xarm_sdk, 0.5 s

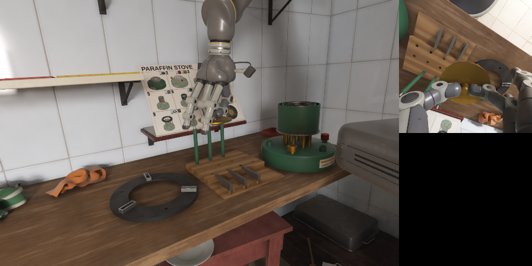R 393 359 230, 8 10 -99, -72 69 1, 11, tips 0 -20 157, 30 95 176, 0 14 159, -30 94 176. Base. Camera -228 487 355, 96 -12 -25, -14 -99 -6
arm.set_servo_cartesian([393.3, 359.4, 230.3, 179.6, 7.3, -133.7])
arm.set_gripper_position(61)
arm.move_thumb(0.0, -19.9, 157.2)
arm.move_index(30.3, 95.2, 176.0)
arm.move_middle(0.0, 14.3, 159.3)
arm.move_ring(-30.3, 93.9, 175.9)
base.move(0.0, 0.0, 0.0)

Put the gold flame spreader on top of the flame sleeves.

arm.set_servo_cartesian([431.2, 260.8, 256.6, 179.9, 7.2, -141.0])
arm.set_gripper_position(0)
arm.move_thumb(0.0, -16.5, 155.4)
arm.move_index(30.3, 94.9, 176.0)
arm.move_middle(0.0, 7.4, 156.1)
arm.move_ring(-30.3, 94.0, 175.8)
base.move(-0.1, 0.0, 0.0)
